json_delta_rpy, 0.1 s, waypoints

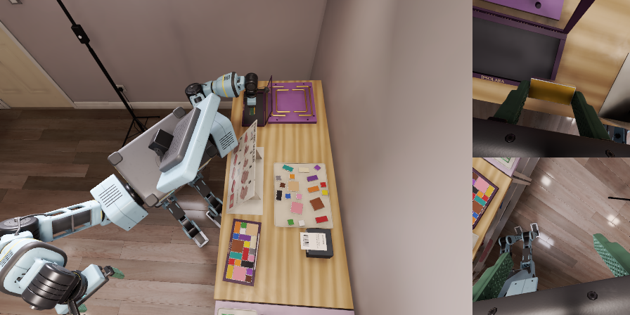R 358 -398 530, 0 0 -100, 0 -100 0, 110. L -41 592 149, 1 0 -100, 69 -72 1, 58. Base. Camera 690 -109 1310, -41 30 -86, 69 72 -7

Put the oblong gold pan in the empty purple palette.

{"right": {"position": {"x": 0.4, "y": -0.5, "z": 0.6}}, "left": {"position": {"x": -43.0, "y": -4.7, "z": -61.6}, "rotation": {"roll": 0.2, "pitch": 0.6, "yaw": 2.2}, "grip": 0.49}, "base": {"forward": -0.1, "left": 0.1, "turn_left": -0.1}}
